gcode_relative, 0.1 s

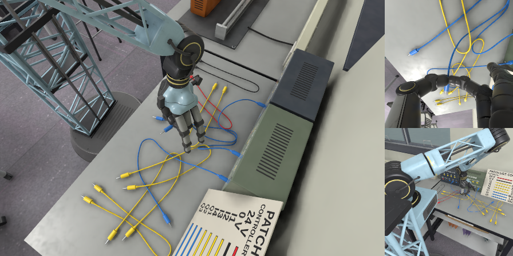R 651 -188 123, -1 -23 -97, 91 -40 9, 0, tips 0 -12 159, 30 95 176, 0 7 161, -30 94 176. Camera 811 -469 712, -15 44 -89, 93 37 3

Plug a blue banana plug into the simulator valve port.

G91 G1 X5.9 Y-2.2 Z1.7 A-0.2 B0.3 C6.2 S0.0
